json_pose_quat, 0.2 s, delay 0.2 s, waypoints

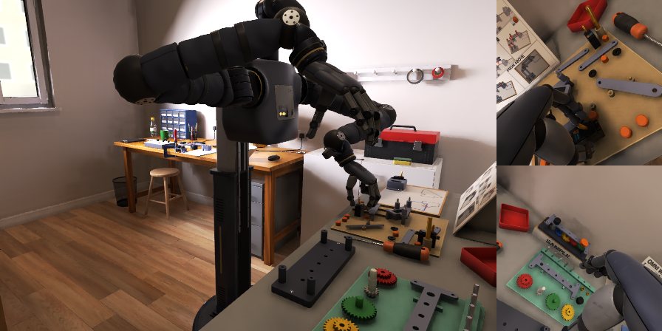R 448 -377 314, 0 0 -100, 100 0 0, 96, tips 15 -12 123, 21 106 124, 4 106 125, -13 107 122, -28 104 102. L 388 31 45, 0 0 -100, -100 1 0, 33, tips 15 -23 124, 23 -71 126, 7 -71 126, -10 -40 66, -21 -39 60. Base. Camera 643 -944 388, -57 79 -22, 81 58 0
{"right": {"position": [0.448, -0.377, 0.314], "rotation": [0.001, -0.707, -0.707, 0.000], "gripper": 0.096, "thumb": [0.015, -0.012, 0.123], "index": [0.021, 0.106, 0.124], "middle": [0.004, 0.106, 0.125], "ring": [-0.013, 0.107, 0.122], "little": [-0.028, 0.104, 0.102]}, "left": {"position": [0.388, 0.031, 0.045], "rotation": [0.002, -0.702, 0.712, 0.001], "gripper": 0.033, "thumb": [0.015, -0.023, 0.124], "index": [0.023, -0.071, 0.126], "middle": [0.007, -0.071, 0.126], "ring": [-0.010, -0.040, 0.066], "little": [-0.021, -0.039, 0.060]}, "base": [0.000, 0.000, 0.000]}

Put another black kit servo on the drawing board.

{"right": {"position": [0.448, -0.376, 0.314], "rotation": [0.000, -0.707, -0.707, 0.000]}, "left": {"position": [0.388, 0.031, 0.043], "rotation": [0.001, -0.706, 0.709, 0.000], "gripper": 0.029, "thumb": [0.015, -0.026, 0.124], "index": [0.023, -0.067, 0.126], "middle": [0.007, -0.067, 0.126]}, "base": [0.000, 0.000, 0.001]}
